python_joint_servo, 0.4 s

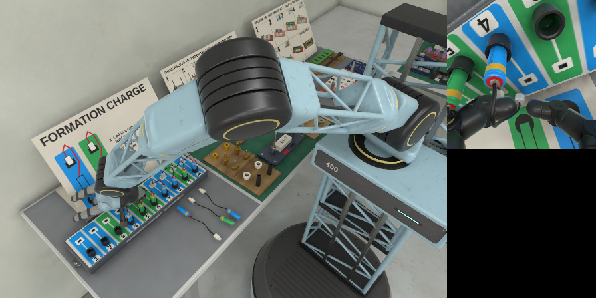R joints 7 59 -37 101 15 19 -14, 585 -497 58, -10 -45 -89, 91 -41 10, 11, tips 0 -18 158, 30 125 157, 0 16 160, -30 125 157. Torso joints 579. Base. Camera 779 184 915, -48 -52 -70, -74 67 1
arm.servo_j([0.121, 1.035, -0.648, 1.764, 0.260, 0.337, -0.250])
arm.gripper.move(0.011)
arm.move_thumb(0.000, -0.018, 0.158)
arm.move_index(0.030, 0.125, 0.157)
arm.move_middle(0.000, 0.016, 0.160)
arm.move_ring(-0.030, 0.125, 0.157)
torso.move(0.579)
base.move(0.000, 0.000, 0.000)

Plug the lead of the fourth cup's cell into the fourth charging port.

arm.servo_j([0.123, 1.035, -0.647, 1.765, 0.260, 0.332, -0.251])
arm.gripper.move(0.000)
arm.move_thumb(0.000, -0.013, 0.158)
arm.move_index(0.030, 0.125, 0.156)
arm.move_middle(0.000, 0.011, 0.160)
arm.move_ring(-0.030, 0.124, 0.156)
